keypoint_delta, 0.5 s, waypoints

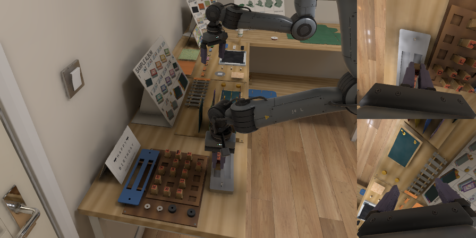R 150 526 1220, 0 100 0, -84 0 -55, 94. L 124 681 684, 0 100 0, -99 0 17, 15. Base. Camera 735, -1 58 81, 100 2 0

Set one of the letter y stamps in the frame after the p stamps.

R500500500 L499507502515499497485500502 B500500500
